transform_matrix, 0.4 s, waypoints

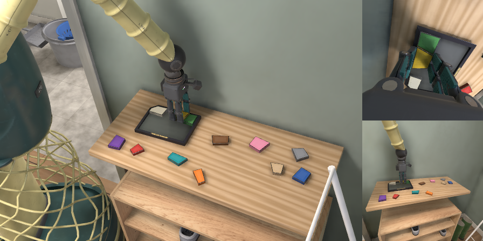R 649 28 37, 0 0 -100, -36 -93 0, 40. Base. Camera 840 -1040 1076, -12 70 -71, 99 8 -10
matrix: 0.934 -0.358 -0.001 0.649 -0.358 -0.934 -0.004 0.028 0.000 0.004 -1.000 0.037; gripper: 0.040
base: 0.000 0.000 0.000

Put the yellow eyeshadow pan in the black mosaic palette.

matrix: 0.934 -0.358 0.004 0.649 -0.358 -0.934 0.003 0.027 0.003 -0.004 -1.000 0.037; gripper: 0.054
